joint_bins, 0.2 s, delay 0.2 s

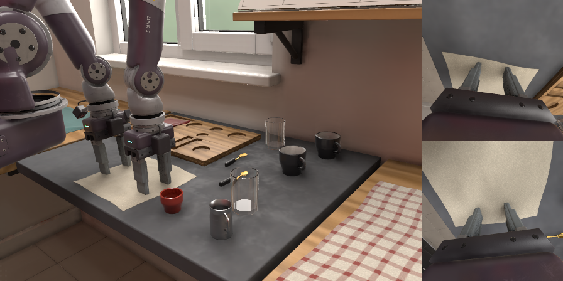R joints 33 22 41 126 0 -9 73, 236 -304 813, 0 0 -100, 96 -28 0, 50. L joints -55 33 40 82 17 21 -67, 276 -164 815, -4 -13 -99, 96 -27 0, 49. Torso joints 698. Base. Camera -333 -745 1161, 83 44 -34, 45 -89 -4

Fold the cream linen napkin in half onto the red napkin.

128 128 128 128 128 128 128 118 128 128 128 128 128 128 128 120 128 128 128 128
